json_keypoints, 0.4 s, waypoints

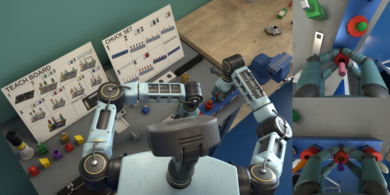R 572 -219 85, 0 0 -100, 73 -69 0, 7, tips 20 -11 129, 19 12 130, -19 14 130, -19 -15 130. L 410 -58 85, -1 0 -100, -40 -92 0, 5, tips 21 9 128, 19 -12 129, -19 -12 129, -19 14 130. Base. Camera -194 66 1119, 57 5 -82, 9 -100 0
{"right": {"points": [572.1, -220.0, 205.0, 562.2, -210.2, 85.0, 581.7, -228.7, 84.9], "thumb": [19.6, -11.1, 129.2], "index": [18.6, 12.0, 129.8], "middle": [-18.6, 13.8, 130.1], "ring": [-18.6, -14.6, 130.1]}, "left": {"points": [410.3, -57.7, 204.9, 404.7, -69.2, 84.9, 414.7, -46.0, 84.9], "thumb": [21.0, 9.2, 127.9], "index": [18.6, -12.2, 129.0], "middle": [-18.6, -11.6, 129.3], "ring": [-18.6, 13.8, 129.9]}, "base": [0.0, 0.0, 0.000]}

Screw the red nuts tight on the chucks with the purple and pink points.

{"right": {"points": [570.8, -219.8, 205.6, 566.9, -210.2, 85.6, 576.1, -228.0, 85.6], "thumb": [18.9, -3.3, 126.1], "index": [18.6, -1.6, 123.4], "middle": [-18.6, -1.4, 123.4], "ring": [-18.6, 1.4, 123.1]}, "left": {"points": [410.0, -58.5, 206.1, 405.3, -67.6, 86.2, 413.3, -49.3, 86.1], "thumb": [18.4, -1.4, 122.8], "index": [18.6, 8.8, 118.0], "middle": [-18.6, 8.4, 118.3], "ring": [-18.6, -11.2, 116.9]}, "base": [0.0, 0.3, 0.000]}
